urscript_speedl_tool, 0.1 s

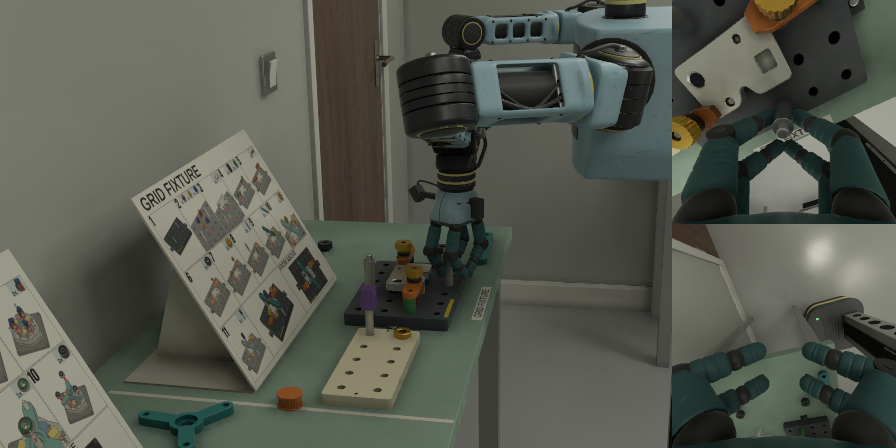R 240 446 1932, 0 100 0, 87 0 -49, 30, tips 19 -23 109, 19 23 109, -19 23 109, -19 -22 109. L 168 543 1456, 0 100 0, 70 1 71, 13, tips 19 14 130, 19 -15 131, -19 -6 128, -19 7 128. Base. Camera 596, -1 30 95, 100 5 0

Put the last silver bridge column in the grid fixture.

speedl(in_tool([0.000, 0.000, 0.000, 0.00, 0.00, 0.00]), a=5) # right
rq_move(187) # right
set_thumb([0.000, 0.000, 0.000]) # right
set_index([0.000, 0.000, 0.000]) # right
set_middle([0.000, 0.000, 0.000]) # right
set_ring([0.000, 0.000, 0.000]) # right
speedl(in_tool([0.000, 0.000, 0.000, 0.00, 0.00, 0.00]), a=5) # left
rq_move(254) # left
set_thumb([0.000, 0.050, 0.010]) # left
set_index([0.000, -0.050, 0.020]) # left
set_middle([0.000, -0.039, 0.013]) # left
set_ring([0.000, 0.010, 0.010]) # left
set_base([0.000, 0.000, 0.00])
